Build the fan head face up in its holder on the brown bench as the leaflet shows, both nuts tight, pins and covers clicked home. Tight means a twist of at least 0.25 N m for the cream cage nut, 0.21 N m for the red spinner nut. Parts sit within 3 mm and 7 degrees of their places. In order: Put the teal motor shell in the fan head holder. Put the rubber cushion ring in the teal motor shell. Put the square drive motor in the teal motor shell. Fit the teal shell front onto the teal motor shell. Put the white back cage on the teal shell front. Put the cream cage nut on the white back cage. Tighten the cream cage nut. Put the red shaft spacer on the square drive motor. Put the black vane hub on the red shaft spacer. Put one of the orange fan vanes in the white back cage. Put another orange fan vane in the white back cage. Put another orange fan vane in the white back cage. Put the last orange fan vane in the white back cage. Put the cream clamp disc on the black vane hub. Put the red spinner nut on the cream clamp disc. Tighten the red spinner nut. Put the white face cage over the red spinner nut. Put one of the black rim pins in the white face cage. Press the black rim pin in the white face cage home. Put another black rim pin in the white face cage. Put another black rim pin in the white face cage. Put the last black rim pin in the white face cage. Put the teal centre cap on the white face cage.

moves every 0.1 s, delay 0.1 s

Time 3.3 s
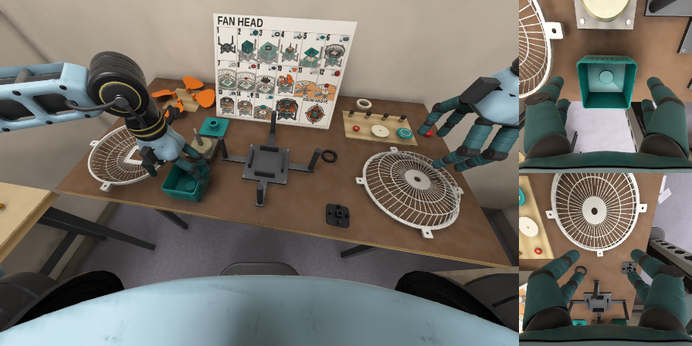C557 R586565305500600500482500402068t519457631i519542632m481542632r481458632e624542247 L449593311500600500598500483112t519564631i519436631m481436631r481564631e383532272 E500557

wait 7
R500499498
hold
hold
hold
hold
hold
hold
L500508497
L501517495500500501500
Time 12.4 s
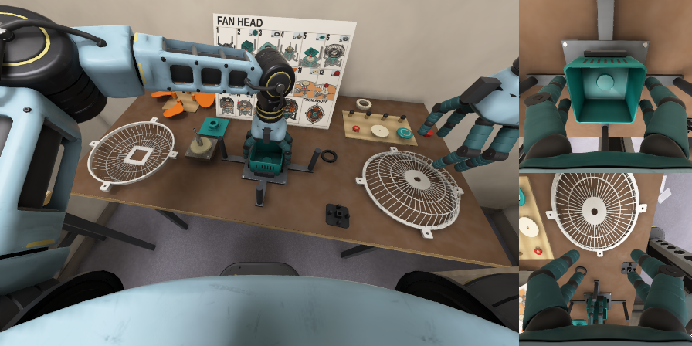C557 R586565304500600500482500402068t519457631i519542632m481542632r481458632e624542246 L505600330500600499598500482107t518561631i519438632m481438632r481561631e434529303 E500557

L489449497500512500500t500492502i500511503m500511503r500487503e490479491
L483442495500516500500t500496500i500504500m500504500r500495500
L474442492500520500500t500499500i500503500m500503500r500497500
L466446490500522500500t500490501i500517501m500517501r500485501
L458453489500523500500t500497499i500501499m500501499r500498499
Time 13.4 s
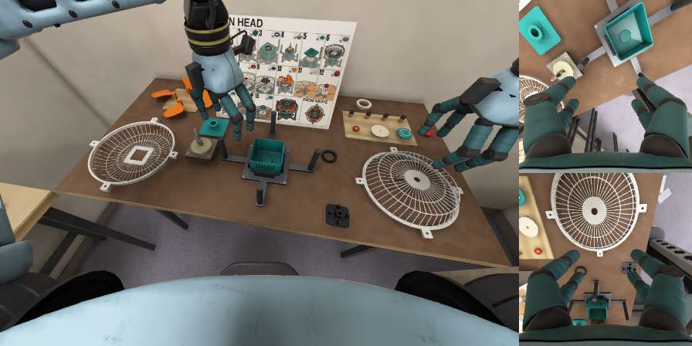C557 R586565304500600500482500402068t519457631i519542632m481542632r481458632e624542246 L481564324500600500577500436082t518550631i519452631m481452631r481548631e412519292 E500557

L447486486499523501500t500493500i500507499m500507499r500493499
L446489486500523501500t500504500i500490500m500490500r500510500
L445491485500523500500
R497500500 L444494485499523501500i500494500m500494500
R489505509t500504500i500494500m500494500r500506500 L443496484499523501500
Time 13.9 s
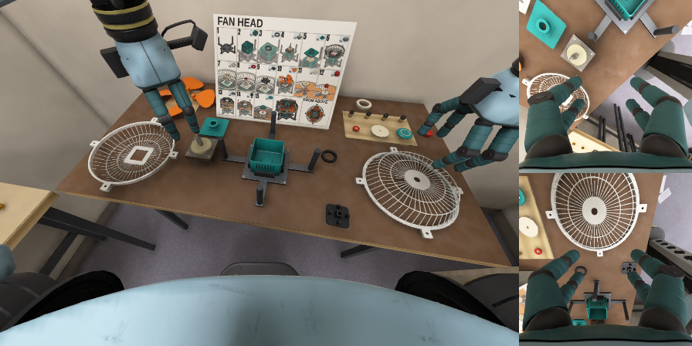C557 R586565305500600500482500402068t519457631i519542632m481542632r481458632e624542246 L457558318501600501548500412066t518542631i519459632m481459632r481541631e394523282 E500557

R478511520i500496500m500496500r500504500 L442499484499523501500e467519466
R467518532t500508500i500489499m500489499r500511499 L440502484499522501500
R459524538t500519497i500473494m500473494r500527494 L437505484499522501500
R456529541t500505499i500493499m500493499r500507499 L436508483499522501500
R456533541t500499500i500503500m500503500r500497500e476478543 L436512483499521501500
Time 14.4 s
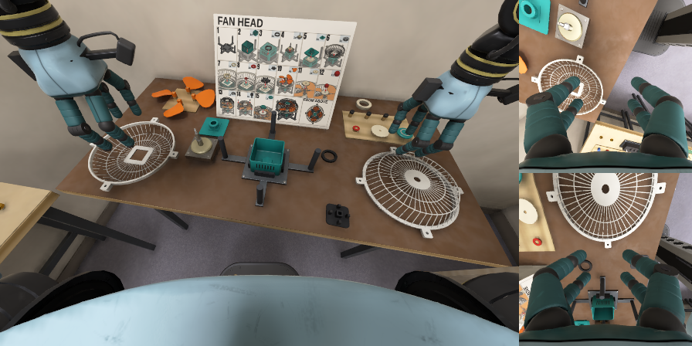C557 R577570314500600499482499402048t519467631i519531631m481531631r481469631e621535255 L435557313501600500520500402069t518542631i519458631m481457631r481542631e380532268 E500557

R458538539i500511502m500511502r500489502 L443517484500518501500
R461542537 L453520486500514501500
R466549532 L471516491500509501500
R473553526 L486509495
R482551517
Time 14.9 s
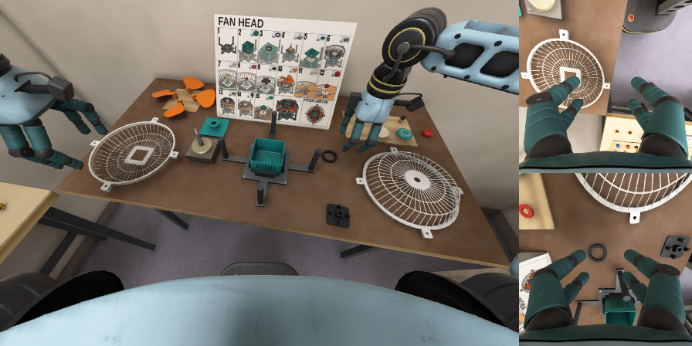C557 R560586331501600499482499402051t519466631i519533631m481533631r481467631e611529274 L413564307501600500495501400069t518542631i519458631m481457631r481542631e372544252 E500557

R491543509
R496527503
R499513500
hold
hold
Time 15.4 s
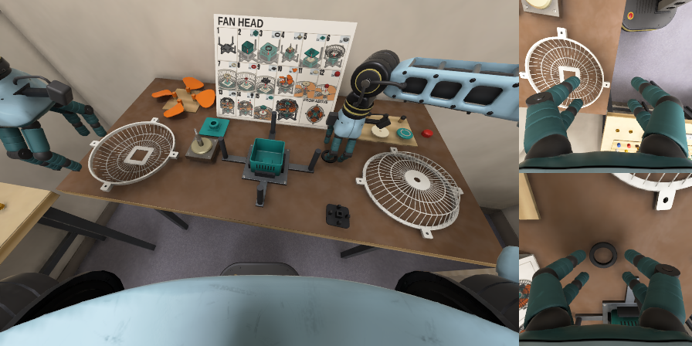C557 R555603335500600500482500402051t519466631i519533631m481533631r481467631e607534280 L411565307500600500494500400069t518542631i519458631m481457631r481542631e372544251 E500557

hold
hold
hold
L501499499
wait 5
R501507501e497500503
R502514502e496501504
R502519502499500500500
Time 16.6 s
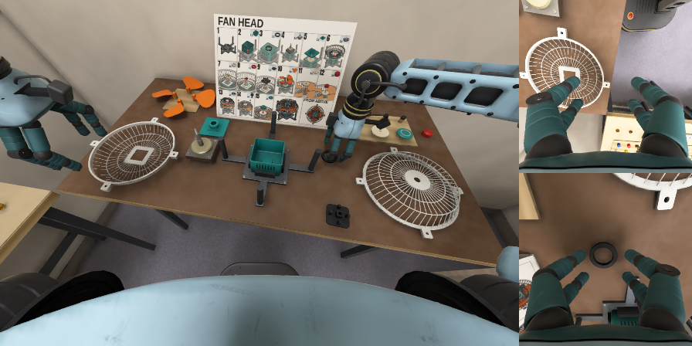C557 R555603336500600500482500402051t519466631i519533631m481533631r481467631e607534280 L412565307500600500494500400069t518542631i519458631m481457631r481542631e372544251 E500557

R501518501t500506500i500494500m500494500r500506500
R500513500t500512500i500488500m500488500r500512500
R500508499t500512500i500488500m500488500r500512500
Rt500501500i500497500m500497500r500503500
R501502499t500504499i500493498m500493498r500507498
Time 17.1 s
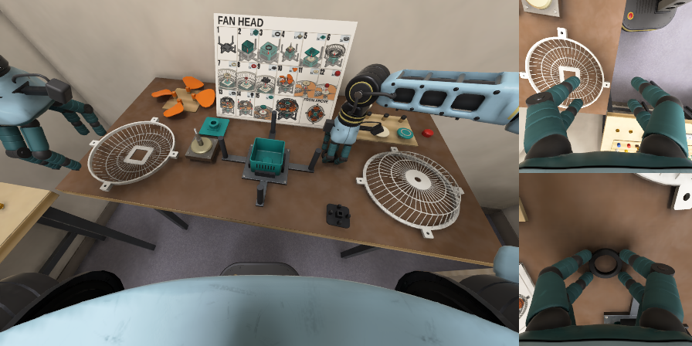C557 R556609336500600499482499402033t519476631i519525631m481525631r481475631e606535282 L412565307500600500494500400069t518542631i519458631m481457631r481542631e372544251 E500557

R501501499t500505498i500492497m500491497r500508497
Rt500507499i500492498m500491498
R501499499
R501497499t500505499r500507499
R501492499
R500486499
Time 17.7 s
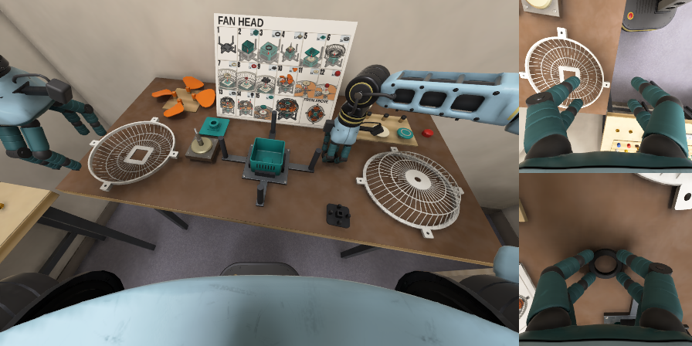C557 R556610336500600499482499402030t519477631i519523631m481524631r481477630e606535282 L412565307500600500494500400069t518542631i519458631m481457631r481542631e372544251 E500557

R500480499t500504499i500494498m500492498r500507498
R500477499t500504499i500494498m500493498r500507498
R500482499t500499502i500502502m500503502r500497502
Rt500499501i500500501m500500501r500500501
Rt500497501i500505502m500505502r500495502
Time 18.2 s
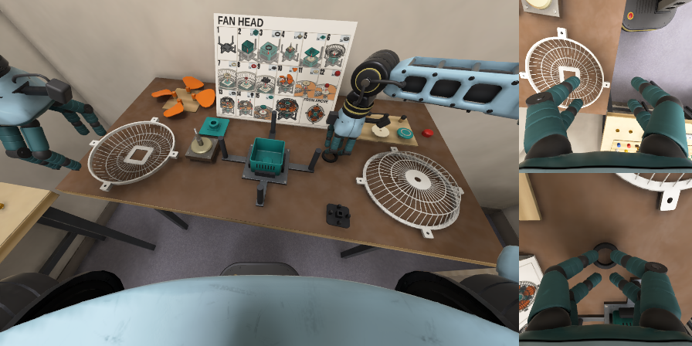C557 R556602336500600499482499402015t519483629i519514629m481514629r481486629e606533281 L412565307500600500494500400069t518542631i519458631m481457631r481542631e372544251 E500557

R501499499t500499500i500503501
Rm500503501
R501499499t500494501i500508501m500508501r500492501
R499496498t500485501i500516501m500516501r500484501
R499494498m500515500r500485500
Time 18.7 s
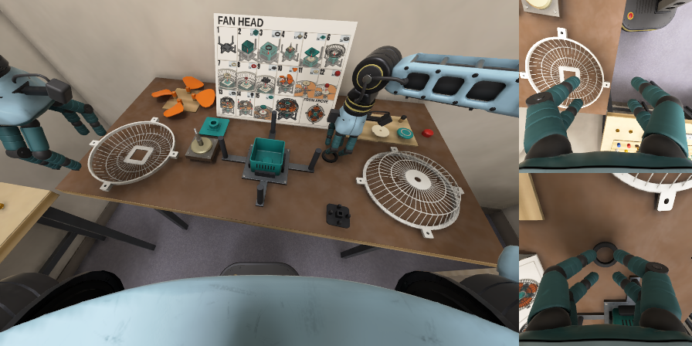C557 R556601336500600499482499402022t519481630i519518631m481518631r481482631e606532280 L412565307500600500494500400069t518542631i519458631m481457631r481542631e372544251 E500557

R499498497t500491500i500510500
R499505498
hold
R500504499
hold
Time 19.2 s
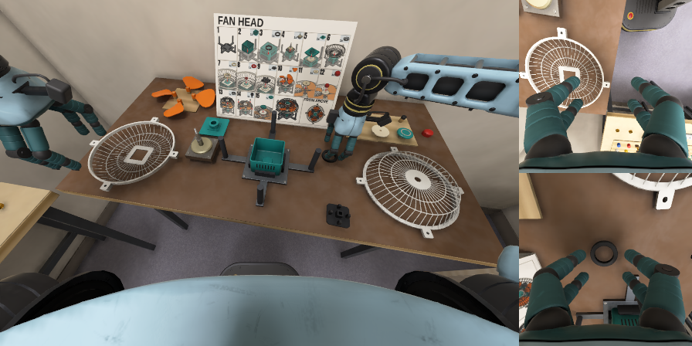C557 R555602336500600499482499402051t519466631i519534631m481534631r481466631e606532281 L412565307500600500494500400069t518542631i519458631m481457631r481542631e372544251 E500557

hold
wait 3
R501508500501500500500
R502515500
R503520500
R502519500501500500500t500506500i500494500m500494500r500506500
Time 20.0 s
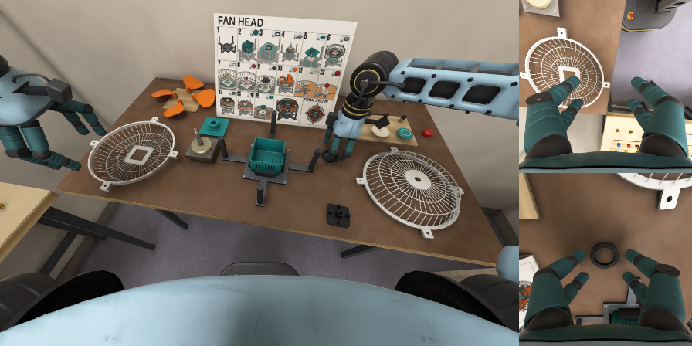C557 R555603336500600500482500402052t519466631i519534631m481534631r481466631e606533281 L412565307500600500494500400069t518542631i519458631m481457631r481542631e372544251 E500557

R501514500t500512500i500488500m500488500r500512500
Rt500512500i500488500m500488500r500512500
R501503499t500505500i500492500m500492500r500508500
Rt500504499i500494499m500494499r500505499
Rt500506498i500492498m500492498r500507498
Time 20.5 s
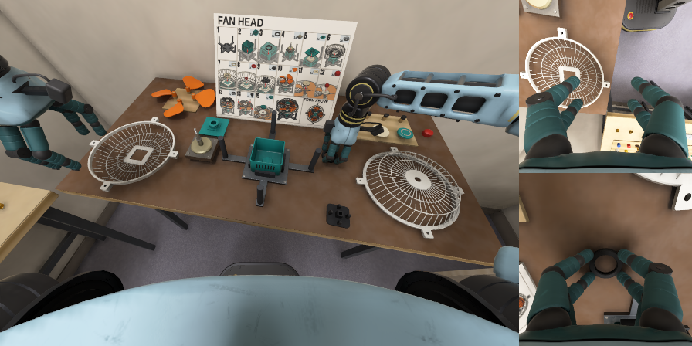C557 R556609336500600500482500402032t519476632i519524632m481525631r481476631e606535282 L412565307500600500494500400069t518542631i519458631m481457631r481542631e372544251 E500557

R501500499
R501499499i500493498
R501497499
R500492499
R500487499
R500480500t500504499i500494498m500493498r500506498
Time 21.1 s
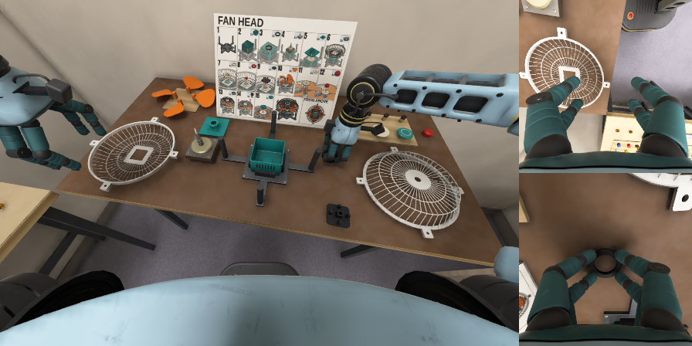C557 R556608336500600500482500402022t519481630i519519630m481520630r481481630e606535281 L412565307500600500494500400069t518542631i519458631m481457631r481542631e372544251 E500557

R501476499i500493498e499490497
R500481499
hold
R500497499
hold
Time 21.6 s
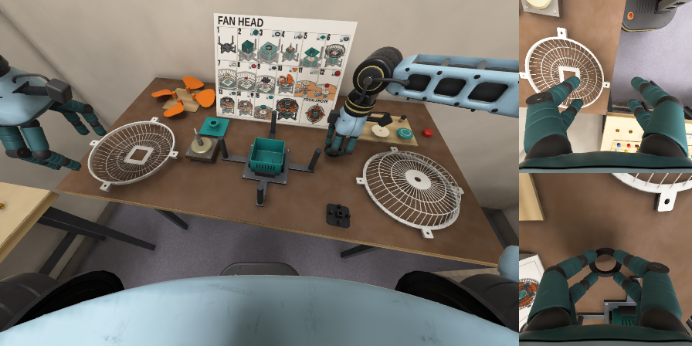C557 R556601336500600501482501402021t519481630i519518630m481519630r481481630e607532280 L412565307500600500494500400069t518542631i519458631m481457631r481542631e372544251 E500557

hold
R493488508
R484477515
R466469517
R451469511
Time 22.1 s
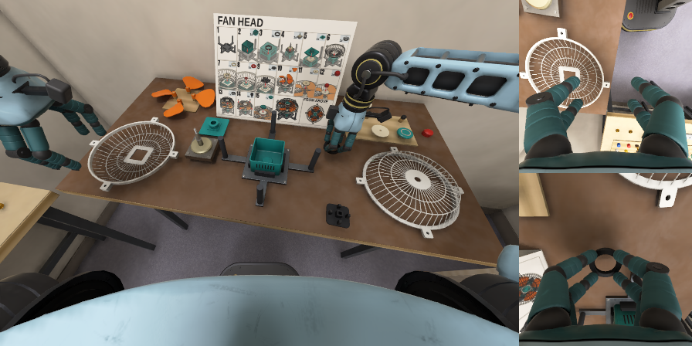C557 R554598339500600500482500402021t519481630i519518630m481519630r481481630e604531282 L412564307500600500494500400069t518542631i519458631m481457631r481542631e372544251 E500557

R439473503500500501500
R434477497t500505499i500492498m500492498r500508498e457484522
R432483490t500506499i500491498m500491498r500509498
R433488485500500501500t499507498i500490497m500489497r500510497
R434495478
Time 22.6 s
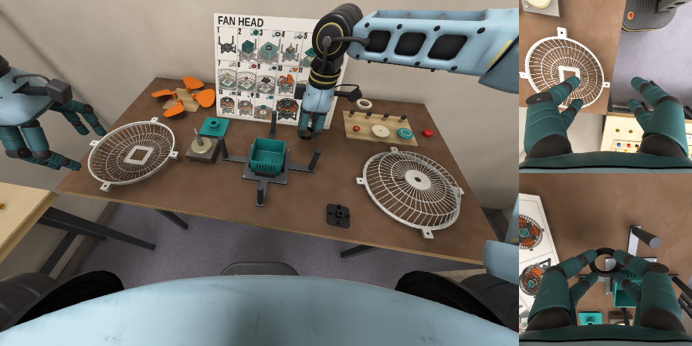C557 R530587341500600500482500402021t519482630i519518630m481519630r481481630e588524291 L412565307500600500494500400069t518542631i519458631m481457631r481542631e372544251 E500557

R440503473
R454512472
R471519476
R487516484499500502500
hold
